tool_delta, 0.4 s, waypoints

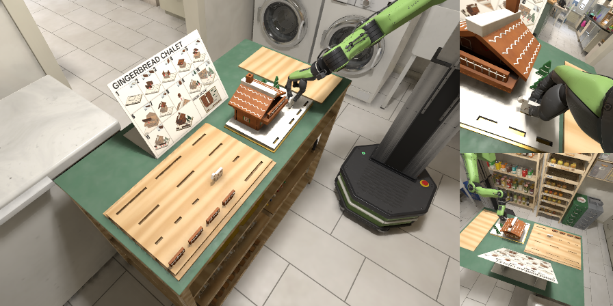R 244 766 892, -10 99 -14, -76 1 65, 4, tips 15 36 125, 24 54 126, 6 56 125, -10 43 56. Base. Camera 836, -1 78 62, 100 1 0

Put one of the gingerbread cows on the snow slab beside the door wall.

R499501501500500500496t503511497i498494498m499495497r500500500 B500500500
